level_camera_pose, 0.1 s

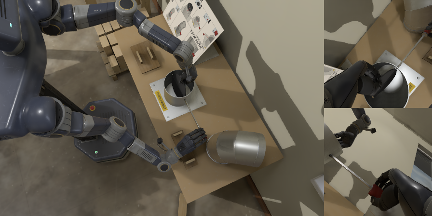R 168 1075 208, 82 29 49, 19 -95 24, 31, tips 15 22 124, 21 68 125, 4 67 125, -12 64 121, -28 64 109. L 81 1024 460, -45 88 -12, -88 -47 -11, 0, tips 15 -44 123, 21 -60 123, 4 -56 125, -12 -54 121, -27 -57 109. Base. Camera 1967, -2 95 30, 100 2 0
R542769302582529549519405524031t500500500i500500500m500500500r500500500l500500500 L520756365455588488412453489000t500500500i500500500m500500500r500500500l500500500 B500500500

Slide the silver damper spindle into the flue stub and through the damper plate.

R541769303582529549519405525016t501524494i498486496m500495498r500495499 L520756365454588488412453489000t498485493i500505499m501511494
